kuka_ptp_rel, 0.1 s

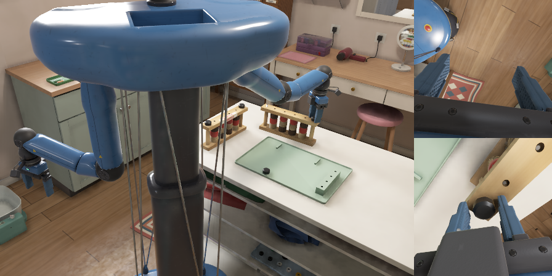R joints 62 48 48 0 -97 -152, 365 -759 945, 0 0 -100, 100 -1 0, 44. L joints 62 -9 118 0 -109 -102, 220 472 864, 0 0 -100, 64 77 0, 94. Torso joints 721. Base. Camera -1007 152 1768, 82 -23 -52, -26 -97 2

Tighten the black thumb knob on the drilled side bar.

R: GRIP(4.1)
